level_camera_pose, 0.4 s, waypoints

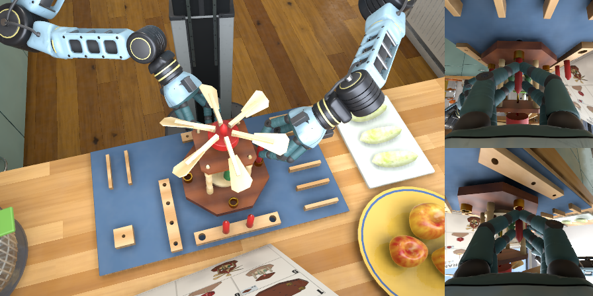R -33 653 446, 57 66 -49, 64 1 77, 0, tips 19 -5 130, 19 7 130, -19 13 131, -19 -12 131. L 96 651 379, -73 66 -17, 25 2 -97, 0, tips 19 7 130, 19 -5 130, -19 -13 131, -19 12 131. Base. Camera 738, 0 86 51, 100 0 0
R492663361557566451564501577000t500500500i500500500m500500500r500500500 L524663345427566483525502403000t500500500i500500500m500500500r500500500 B500500500

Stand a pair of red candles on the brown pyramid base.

R492665361t500505498i500491496m500488495r500511495 L524665345t500496498i500508496m500512495r500488495
